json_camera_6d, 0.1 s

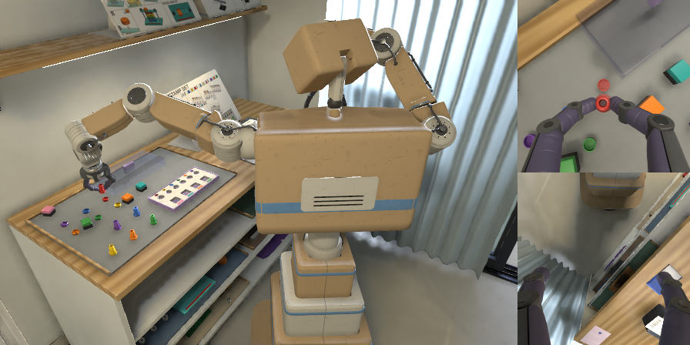R 247 -241 1339, 2 84 53, -100 3 0, 126, tips 0 -74 146, 0 74 147. L -570 53 1296, -18 52 84, 93 -19 32, 11, tips 0 13 145, 0 -14 146. Base. Camera 1600, -2 -84 -54
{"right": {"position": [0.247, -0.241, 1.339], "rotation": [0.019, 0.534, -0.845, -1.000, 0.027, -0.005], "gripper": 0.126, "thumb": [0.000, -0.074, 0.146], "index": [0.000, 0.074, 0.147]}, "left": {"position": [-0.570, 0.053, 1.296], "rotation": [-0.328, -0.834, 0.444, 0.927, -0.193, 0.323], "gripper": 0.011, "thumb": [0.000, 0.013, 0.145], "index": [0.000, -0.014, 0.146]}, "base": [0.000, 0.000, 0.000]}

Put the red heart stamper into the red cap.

{"right": {"position": [0.247, -0.240, 1.339], "rotation": [0.019, 0.534, -0.845, -1.000, 0.027, -0.005], "gripper": 0.126, "thumb": [0.000, -0.074, 0.146], "index": [0.000, 0.074, 0.147]}, "left": {"position": [-0.571, 0.054, 1.300], "rotation": [-0.318, -0.837, 0.446, 0.926, -0.173, 0.335], "gripper": 0.000, "thumb": [0.000, -0.001, 0.139], "index": [0.000, 0.008, 0.136]}, "base": [0.000, 0.000, 0.000]}
